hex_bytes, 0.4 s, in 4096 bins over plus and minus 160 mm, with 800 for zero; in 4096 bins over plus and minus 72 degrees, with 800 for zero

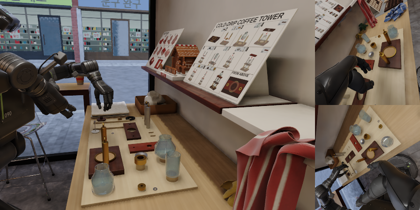R -320 171 693, -25 12 96, 49 87 2, 96, tips 15 -12 123, 23 106 124, 6 106 125, -10 40 66, -21 39 60. L -271 308 1026, 0 100 0, -81 0 58, 30, tips 15 -24 124, 24 -70 125, 6 -69 125, -10 -40 66, -22 -39 60. Base. Camera 1281, 1 27 96, 100 -2 0

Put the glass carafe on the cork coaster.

A69806818A2BB8FC71000800800800800800800800800800800800800800800800800800800800800800B03800800800800800800800800800800800800800800800800800800
